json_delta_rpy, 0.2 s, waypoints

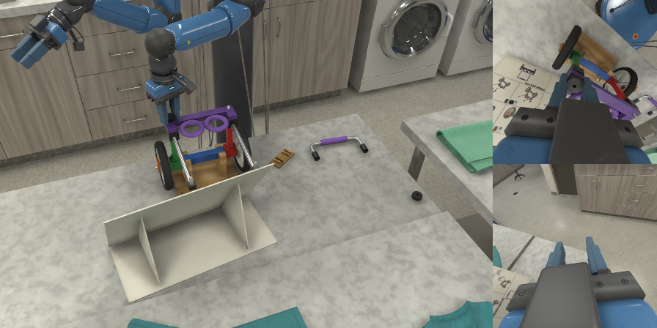R 411 -580 415, 61 -67 -42, -74 -67 0, 40. L 486 -216 259, -1 0 -100, -60 80 0, 28. Base. Camera 1556 -111 1062, -73 7 -68, 10 100 0

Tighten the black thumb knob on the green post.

{"right": {"position": {"x": 1.6, "y": -0.7, "z": -0.8}, "rotation": {"roll": 0.0, "pitch": 0.1, "yaw": 0.8}}, "left": {"position": {"x": -0.7, "y": 0.9, "z": -3.3}, "rotation": {"roll": 0.1, "pitch": -0.1, "yaw": -0.1}, "grip": 0.20}, "base": {"forward": 0.2, "left": 0.4, "turn_left": 0.0}}
